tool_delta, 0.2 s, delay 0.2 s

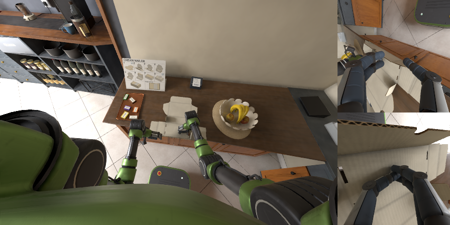R 101 923 357, -51 86 -9, -86 -49 15, 0, tips 0 6 139, 12 3 144, -12 6 144. L -82 847 281, 70 71 -6, -71 70 6, 40, tips 0 29 146, 12 -28 146, -12 -28 146. Base. Camera 939, 0 86 51, 100 0 0

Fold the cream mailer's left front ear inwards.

R503495506501502501500t500518487i500480489m500477488 L461522529500501500500t500500500i500500500m500500500 B500500500
